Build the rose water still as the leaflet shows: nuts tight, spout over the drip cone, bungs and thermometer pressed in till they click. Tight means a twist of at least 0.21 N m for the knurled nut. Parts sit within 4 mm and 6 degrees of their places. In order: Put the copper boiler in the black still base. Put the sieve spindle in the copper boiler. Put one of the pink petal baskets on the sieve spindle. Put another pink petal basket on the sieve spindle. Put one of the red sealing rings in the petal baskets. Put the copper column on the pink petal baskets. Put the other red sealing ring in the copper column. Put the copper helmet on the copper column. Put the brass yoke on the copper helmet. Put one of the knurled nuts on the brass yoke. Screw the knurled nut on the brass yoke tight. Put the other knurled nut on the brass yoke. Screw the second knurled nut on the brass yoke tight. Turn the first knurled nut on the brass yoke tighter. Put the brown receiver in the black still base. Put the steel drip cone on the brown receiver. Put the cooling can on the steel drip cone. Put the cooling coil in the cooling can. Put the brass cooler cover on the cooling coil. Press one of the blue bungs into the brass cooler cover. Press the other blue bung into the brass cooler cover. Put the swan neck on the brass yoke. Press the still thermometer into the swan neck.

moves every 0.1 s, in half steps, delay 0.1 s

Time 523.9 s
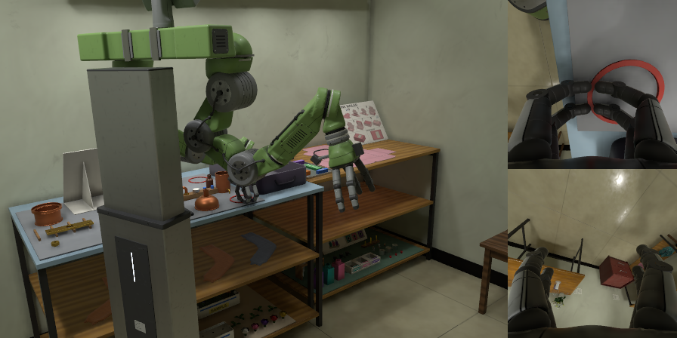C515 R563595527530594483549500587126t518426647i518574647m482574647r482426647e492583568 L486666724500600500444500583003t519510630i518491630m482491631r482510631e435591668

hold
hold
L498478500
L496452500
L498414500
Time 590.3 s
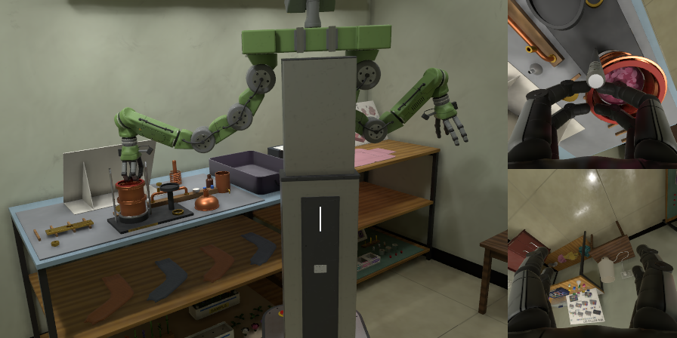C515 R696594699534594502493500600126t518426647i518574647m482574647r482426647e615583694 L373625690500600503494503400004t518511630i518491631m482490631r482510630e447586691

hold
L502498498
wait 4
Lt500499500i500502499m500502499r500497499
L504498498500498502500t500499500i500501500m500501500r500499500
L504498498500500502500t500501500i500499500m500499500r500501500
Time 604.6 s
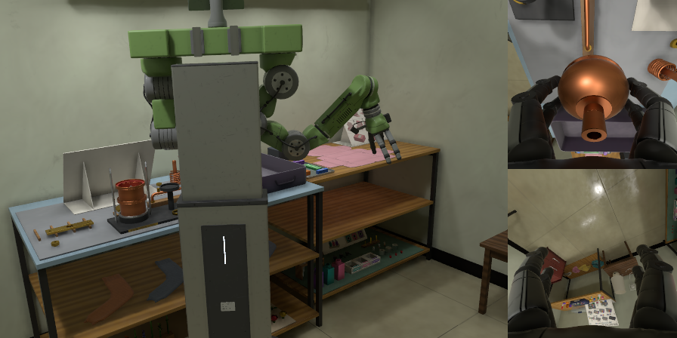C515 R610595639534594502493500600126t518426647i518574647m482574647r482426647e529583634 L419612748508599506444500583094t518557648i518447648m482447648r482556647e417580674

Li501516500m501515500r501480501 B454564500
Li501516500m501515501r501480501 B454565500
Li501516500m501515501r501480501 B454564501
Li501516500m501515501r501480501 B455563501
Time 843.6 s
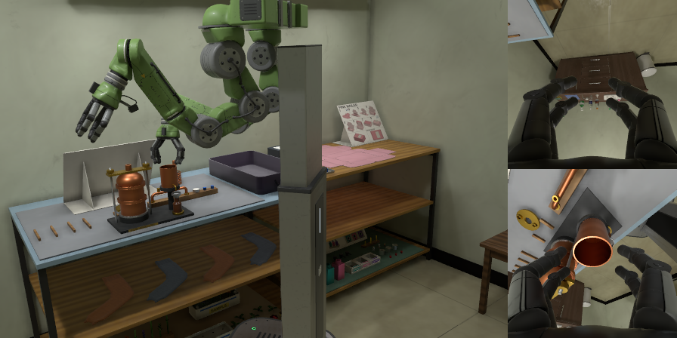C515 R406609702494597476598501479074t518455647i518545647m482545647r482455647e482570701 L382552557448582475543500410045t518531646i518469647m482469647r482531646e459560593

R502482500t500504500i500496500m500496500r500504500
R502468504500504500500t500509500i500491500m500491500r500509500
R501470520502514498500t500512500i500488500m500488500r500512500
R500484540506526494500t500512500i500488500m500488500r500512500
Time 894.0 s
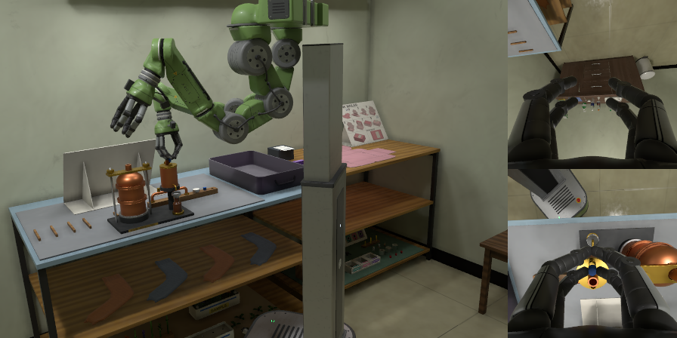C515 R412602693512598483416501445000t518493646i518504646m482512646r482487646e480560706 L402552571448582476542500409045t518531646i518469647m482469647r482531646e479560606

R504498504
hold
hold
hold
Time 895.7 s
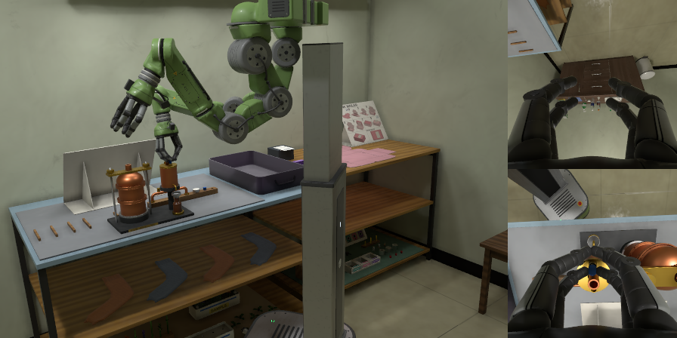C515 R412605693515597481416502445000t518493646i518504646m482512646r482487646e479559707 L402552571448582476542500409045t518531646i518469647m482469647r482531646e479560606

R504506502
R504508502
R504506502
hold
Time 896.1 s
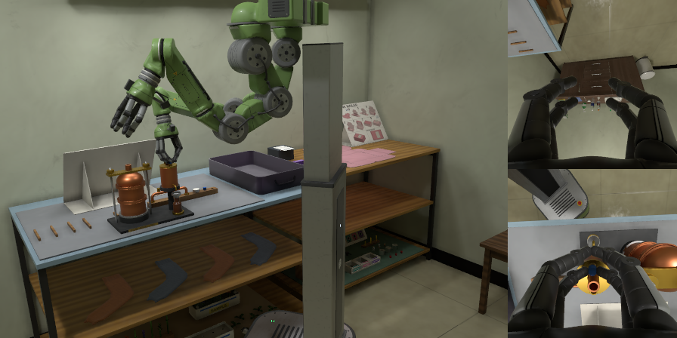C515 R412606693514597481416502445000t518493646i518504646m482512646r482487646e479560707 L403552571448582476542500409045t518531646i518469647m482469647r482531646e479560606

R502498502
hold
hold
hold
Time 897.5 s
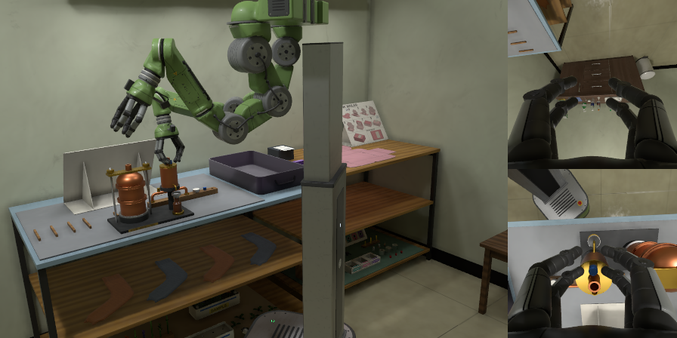C515 R412606694515597481416502445027t518478646i518521646m482522647r482478647e479559707 L402552571448582476542500409045t518531646i518469647m482469647r482531646e479560606

R500478500
R500460502
R504448508502504500500
R511452521504508500500m500499500
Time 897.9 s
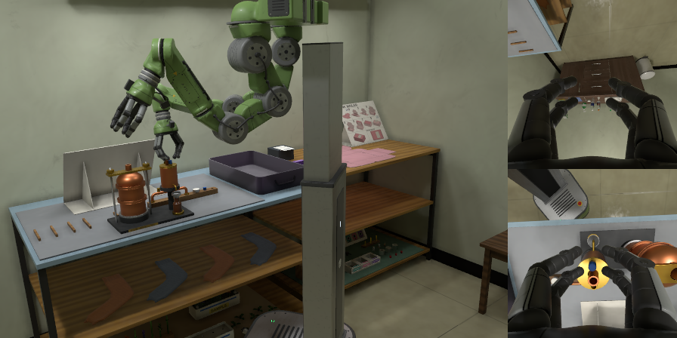C515 R412601694514597481416502445028t518478646i518522646m482523647r482478647e479557707 L402552571448582476542500409045t518531646i518469647m482469647r482531646e479560606

R523474545506516498500
R532500572508526498500
R540524595510538499500
R543540611514544499500
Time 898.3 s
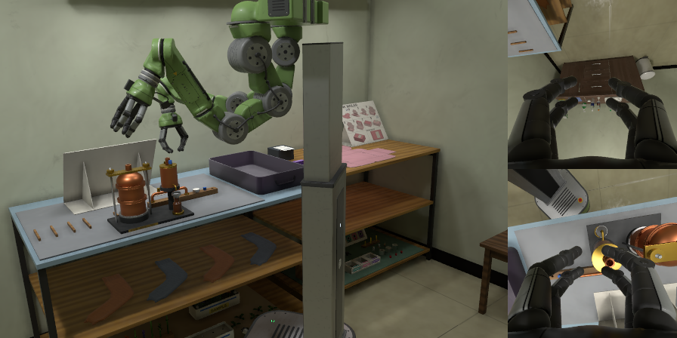C515 R416598705512598484409504458028t518478646i518522646m482522647r482478647e483554710 L402552571448582476542500409045t518531646i518469647m482469647r482531646e479560606

R547554613514546499500
R548562609514548499500
R546572601514548501500
R542578597514548501500
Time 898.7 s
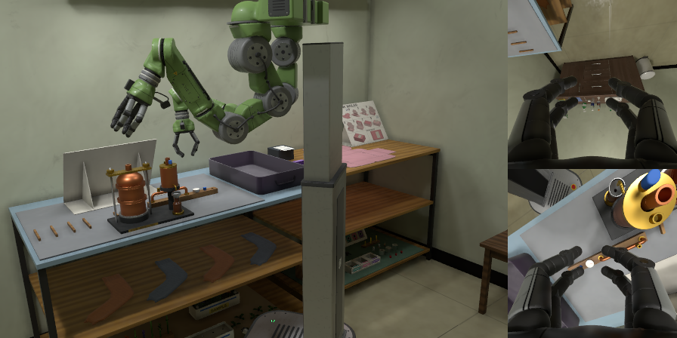C515 R425609728508599489401507491028t518478646i518522646m482522646r482478647e492564716 L403552571448582476542500409045t518531646i518469647m482469647r482531646e479560606

R542574595514548503500
R544566597514548505500
R544566595512546505500
R541570589510542505500
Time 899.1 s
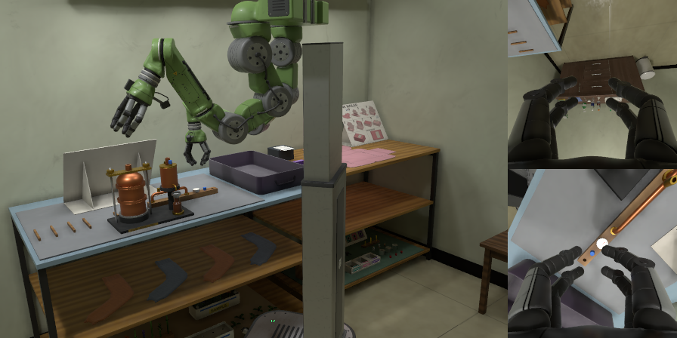C515 R433624748503600496403504526028t518478646i518522646m482522646r482478647e500576720 L402552571448582476542500409045t518531646i518469647m482469647r482531646e479560606

R530574564508528504500
R518574535506516504500
R507566512
R502552500
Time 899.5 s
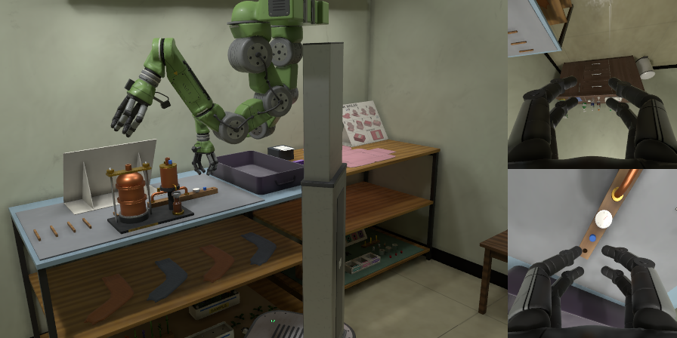C515 R438639759501600499410501543028t518478646i518522646m482522647r482478647e505580722 L403552571448582476542500409045t518531646i518469647m482469647r482531646e479560606

R500530496
hold
R502500498
hold
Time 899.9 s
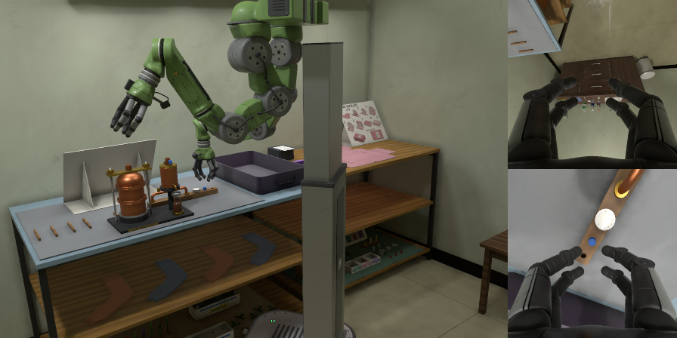C515 R438645759500600500410500543028t518478646i518522646m482522647r482478647e506582722 L402552571448582476542500409045t518531646i518469647m482469647r482531646e479560606

hold
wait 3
R500498498
hold
hold
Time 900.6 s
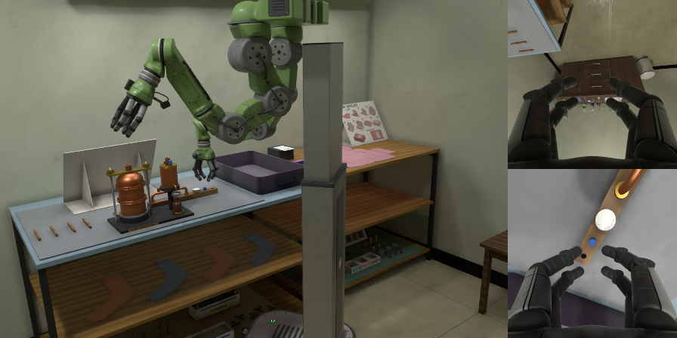C515 R438645759500600500410500543028t518478646i518522646m482522647r482478647e506582721 L402552571448582476542500409045t518531646i518469647m482469647r482531646e479560606

hold
R500520500e496516502
R498542500
R500554500
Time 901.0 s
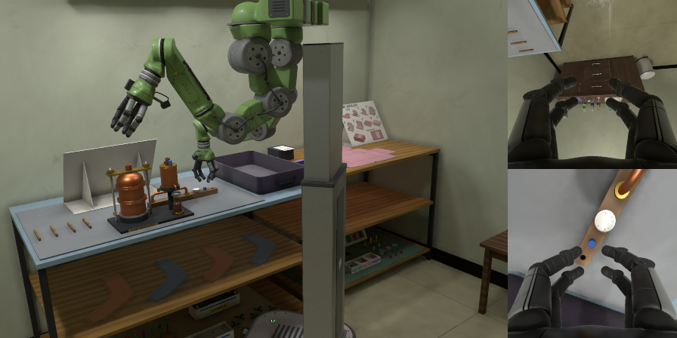C515 R438648759500600500410500543028t518478646i518522646m482522647r482478647e506583721 L403552571448582476542500409045t518531646i518469647m482469647r482531646e479560606

R502548502
R504532500
hold
R504502498500500500500
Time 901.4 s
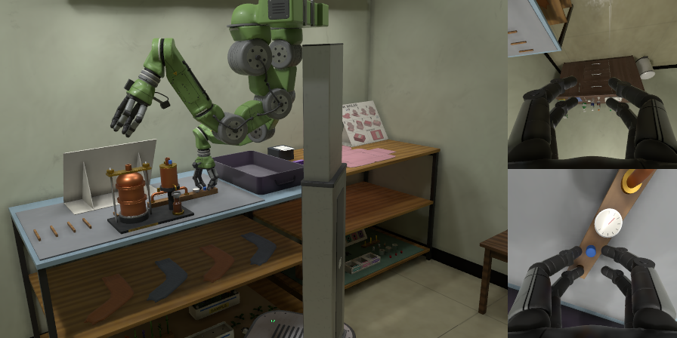C515 R438656759500600500410500543028t518477646i518521646m482522647r482478647e505584722 L402552571448582476542500409045t518531646i518469647m482469647r482531646e478561606

Ri500501501
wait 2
R504500500t500505500i500496500m500495500r500505500
hold
R506498500i500496500m500495500r500505500
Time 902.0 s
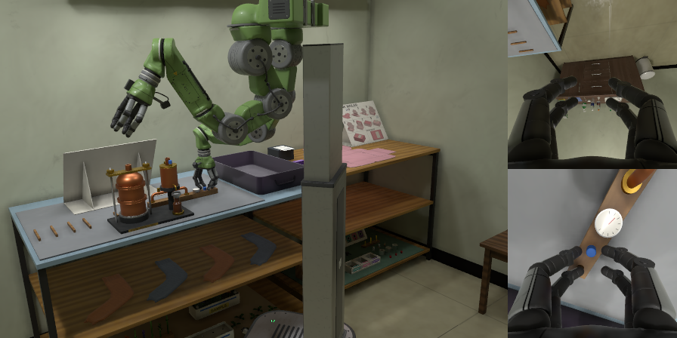C515 R438656759500600500410500543027t518478646i518521646m482521647r482479647e505584722 L403552571448582476542500409045t518531646i518469647m482469647r482531646e478561606

Rt500505500i500496500m500495500r500505500
R502498502i500496500m500495500r500499500
R500500502t500505500i500496500m500495500
Rt500505500i500496500m500495500
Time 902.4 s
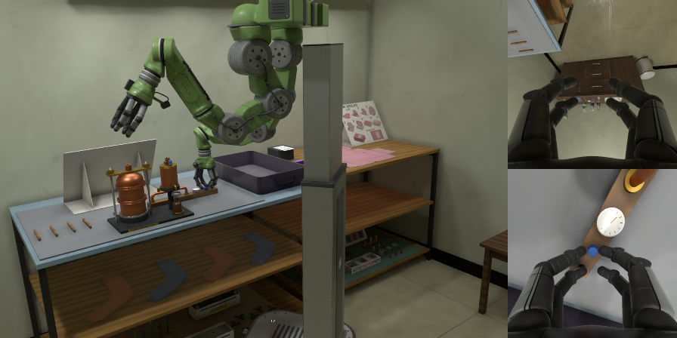C515 R438656759501600500410501543016t518485646i518517646m482515647r482483647e505584722 L403552571448582476542500409045t518531646i518469647m482469647r482531646e478561606

Rt500505500i500496500m500495500
R502500500t500499500i500501500m500495500
Rm500495500
Rt500501500i500499500m500497500r500501500
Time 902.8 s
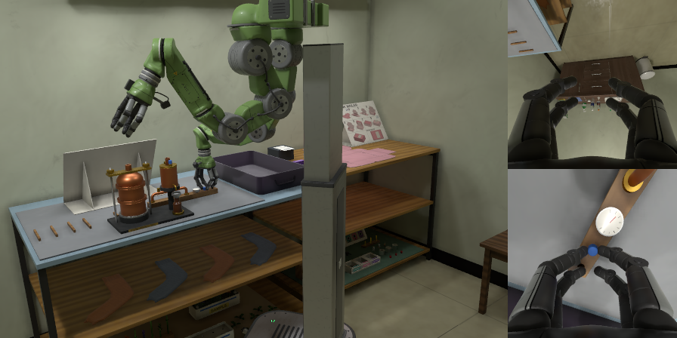C515 R438655759500600500410500543012t518487647i518515647m482509647r482481647e505584722 L403552571448582476542500409045t518531646i518469647m482469647r482531646e478561606

Rt500506498i500493498m500496497r500506498
Rt500510497i500488496m500492495r500511496
R500500500t500511495i500485494m500489494r500513495
Rt500510496m500492496
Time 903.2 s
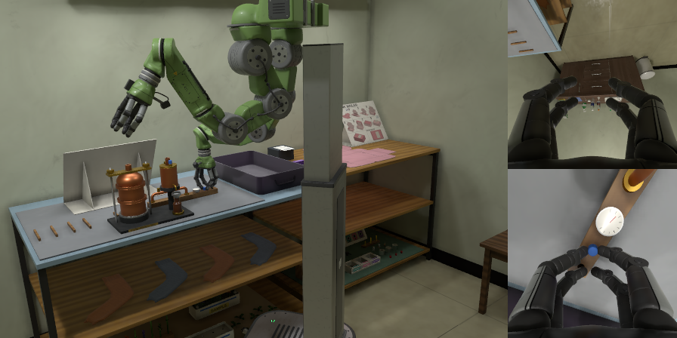C515 R438656759500600500410500543010t518488647i518515647m482503644r482486645e505584722 L403552571448582476542500409045t518531646i518469647m482469647r482531646e478561606

hold
hold
R502480500
R502458500
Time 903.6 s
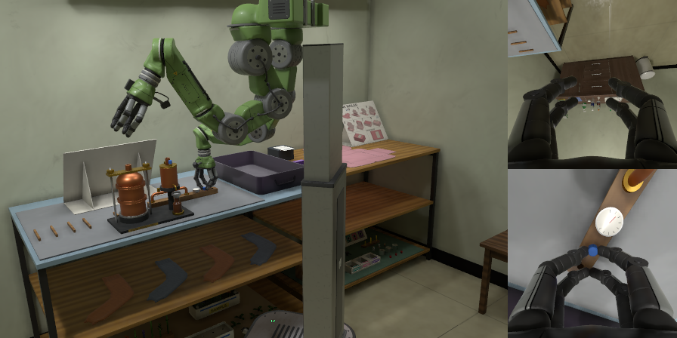C515 R438656759501600500410501543009t518489646i518514646m482501643r482489644e505584722 L403552571448582476542500409045t518531646i518469647m482469647r482531646e478561606

R502426500
R502404496500498500500
R493396486500492500500
R482402473500482498500
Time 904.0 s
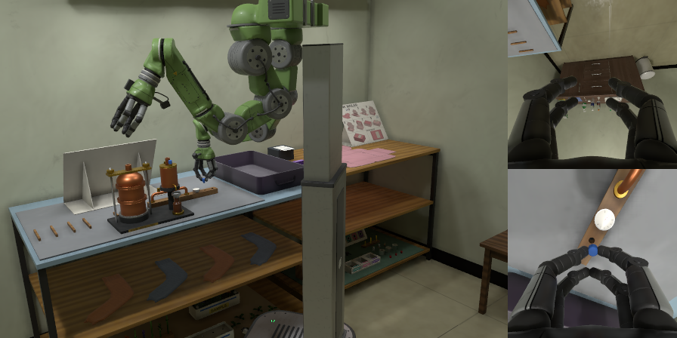C515 R438642759500600500410500543009t518489646i518514646m482501643r482489644e506583721 L402552571448582476542500409045t518531646i518469647m482469647r482531646e478561606

R465414452498470498500
R450426431498458498500
R437436416500450498500
R431440412500446500500
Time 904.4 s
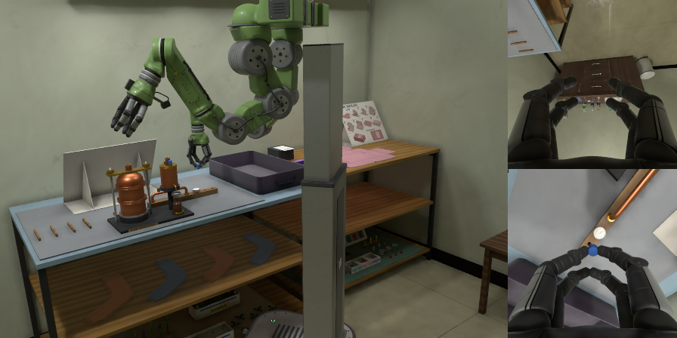C515 R432624750500600500403500524009t518489646i518514646m482501643r482489644e501579720 L403552571448582476542500409045t518531646i518469647m482469647r482531646e478561606

R431440412498446500500
R433438414498446500500
R433436414498446500500
R435438412498446500500
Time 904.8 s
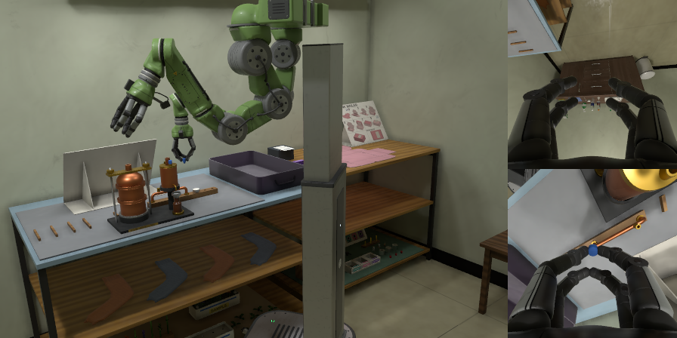C515 R417612732501600501401501486009t518489646i518514646m482501643r482489644e489571716 L402552571448582476542500409045t518531646i518469647m482469647r482531646e478561606

R439444416500448500500
R446452427500454502500
R461470448498466502500
R476490468498478502500
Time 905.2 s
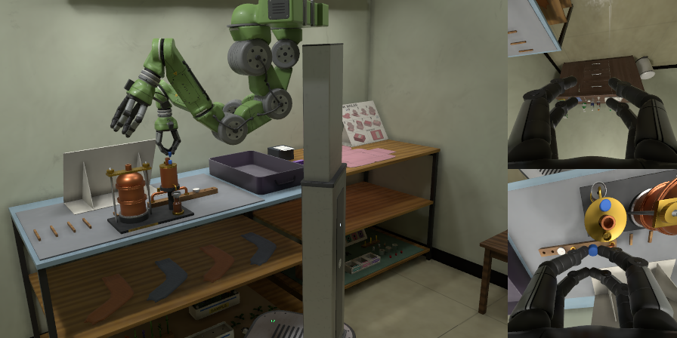C515 R404601715501600501413501451009t518489646i518514646m482501643r482489644e477561710 L402552571448582476542500409045t518531646i518469647m482469647r482531646e478561606

R491514485
R500528496
R504522500
hold
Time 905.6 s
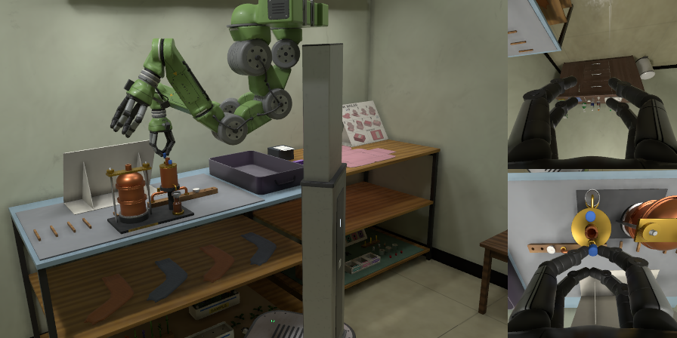C515 R401603710501600500418501443009t518489646i518514646m482501643r482489644e475561708 L402552571448582476542500409045t518531646i518469647m482469647r482531646e478561606

hold
R502498500500498500500
hold
hold
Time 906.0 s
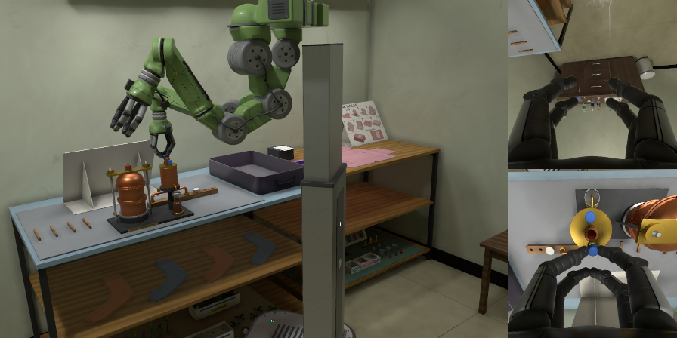C515 R401604710500600500418500443009t518489646i518514646m482501643r482489644e475561708 L402552571448582476542500409045t518531646i518469647m482469647r482531646e478561606

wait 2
R504498502
R506498502
hold
R504498502
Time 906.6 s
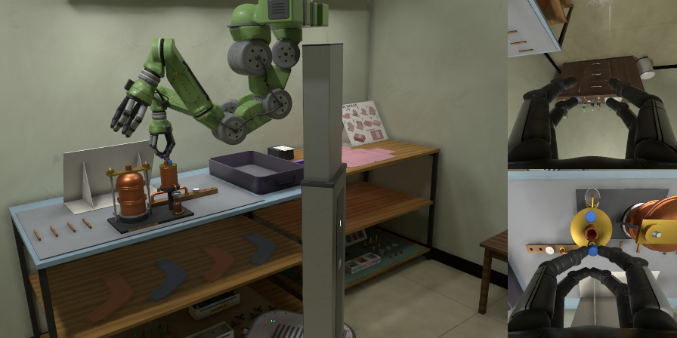C515 R401604710500600500418500442009t518489646i518514646m482501643r482489644e475561708 L402552571448582476542500409045t518531646i518469647m482469647r482531646e478561606

hold
hold
R504502504496500498500
R504504506494500496500
R504504504496500496500
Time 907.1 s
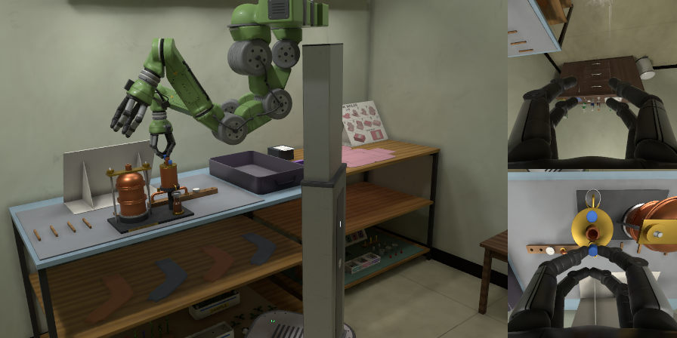C515 R401604710501600499418501442009t518489646i518514646m482501643r482489644e475561709 L402552571448582476542500409045t518531646i518469647m482469647r482531646e478561606

hold
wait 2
R502498502
R502498502
hold
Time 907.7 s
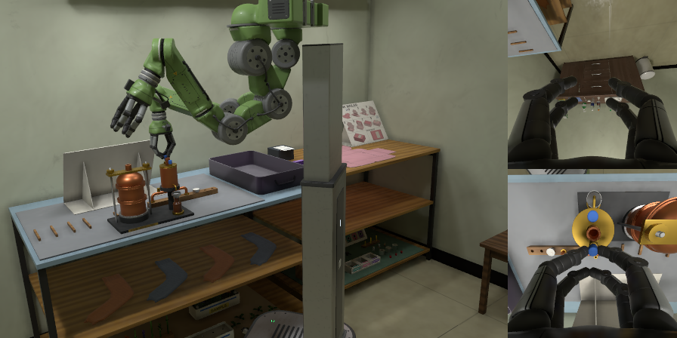C515 R401605711503600498418501442009t518489646i518514646m482501643r482489644e474561709 L403552571448582476542500409045t518531646i518469647m482469647r482531646e478561606

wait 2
R502500502500500498500
R502504502
R502506500
R504508500
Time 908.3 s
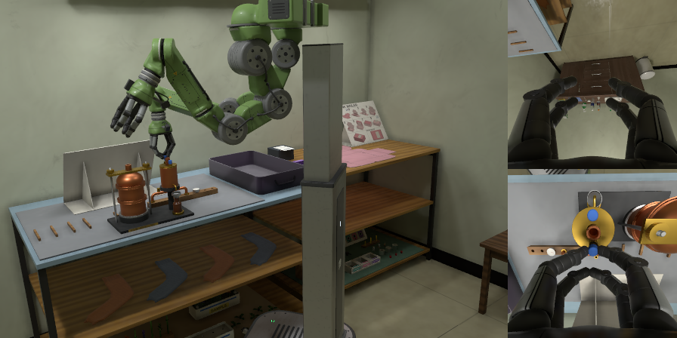C515 R401605711504600498418502442009t518489646i518514646m482501643r482489644e473560709 L402552571448582476542500409045t518531646i518469647m482469647r482531646e478561606

R504506500
R504506502
R504508500
R504506500
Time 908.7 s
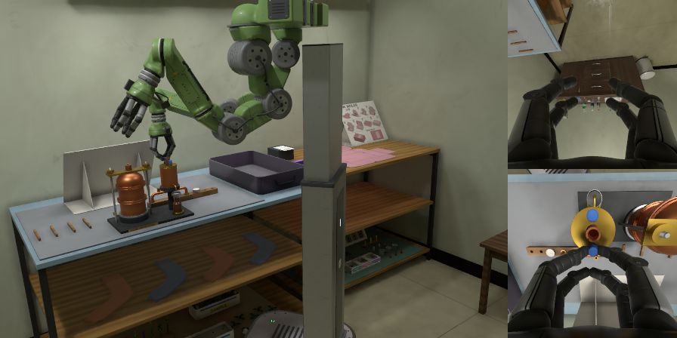C515 R401607711504600498418502442009t518489646i518514646m482501643r482489644e474561709 L402552571448582476542500409045t518531646i518469647m482469647r482531646e478561606

hold
hold
hold
Rt500507497i500489496m500496498r500505498
Rt500502499i500496499m500499499r500502499
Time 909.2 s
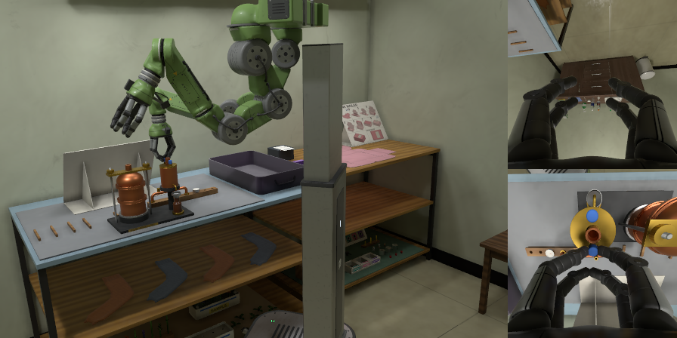C515 R401607710504600498418502442010t518488647i518515646m482502643r482489644e474562709 L402552571448582476542500409045t518531646i518469647m482469647r482531646e478561606

Rt500499500i500501500m500501500r500499500
Rt500499500i500501500m500501500
Rt500498500i500502500m500502500r500498500
Rt500498500i500502500m500502500r500497500
Rt500494500i500506500m500508501r500493501
R504496502t500491500i500509500m500516502r500489502
R504480502i500506500m500516503r500491502
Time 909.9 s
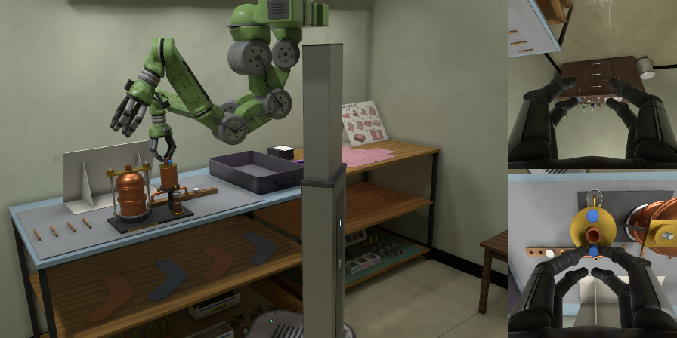C515 R401608710504600498418502442020t518483647i518519647m482507644r482484645e474562709 L402552571448582476542500409045t518531646i518469647m482469647r482531646e478561606

R504464504500498500500i500502500m500513502r500495501
R505466514500484502500r500499501
R506484528500464504500
R507508551500438504500
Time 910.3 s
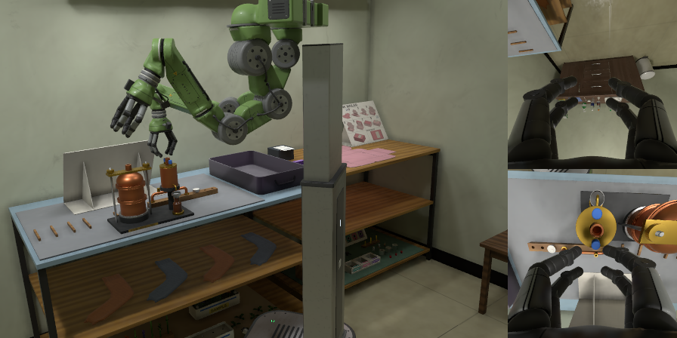C515 R401602712503600498423501436030t518477647i518523647m482522646r482477646e474559710 L402552571448582476542500409045t518531646i518469647m482469647r482531646e478561606

R508524567500416504500
R508536571500406504500
R504546560500402504500e509504523
R501564544502398502500m500501500e503506516
